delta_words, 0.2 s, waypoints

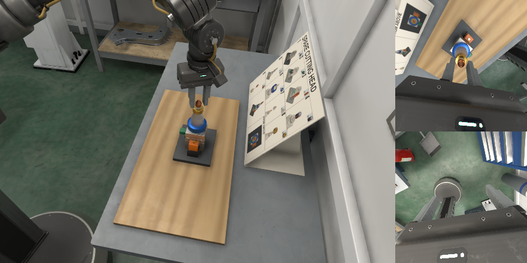R -355 412 -127, 0 100 0, -35 0 -94, 110. L 27 508 556, 0 100 0, -96 0 -29, 27. Camera 719, 3 75 66, 100 -5 0

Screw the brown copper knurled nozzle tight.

R right 0 L right 0 ccw 30
